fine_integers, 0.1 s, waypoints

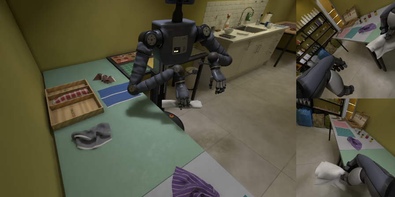R 419 -112 143, 16 28 -95, 87 -48 0, 0, tips 16 38 125, 23 54 126, 4 50 126, -13 48 121, -28 90 109. L 403 122 178, 13 -4 -99, -96 25 -14, 60, tips 15 -9 124, 21 -84 125, 4 -84 125, -13 -85 122, -28 -87 109. Base. Camera 939 -658 732, -70 36 -61, 44 90 2
41890,-11181,14283,-25390,-14957,-4197,0,1618,3831,12527,2251,5350,12643,377,4969,12610,-1290,4805,12149,-2821,9027,10891,40309,12199,17800,-18617,24222,-1735,5966,1523,-936,12414,2121,-8397,12548,402,-8409,12515,-1268,-8473,12180,-2758,-8720,10950,0,0,0

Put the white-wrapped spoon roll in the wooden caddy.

41873,-11146,14248,-25354,-14961,-4253,0,1701,5835,11768,2041,4088,12151,446,4415,12312,-1273,4816,12154,-2787,9019,10903,40321,12233,17743,-18597,24204,-1768,5889,1529,-944,12416,2133,-8440,12544,406,-8386,12515,-1264,-8466,12184,-2714,-8638,10953,1,0,-203
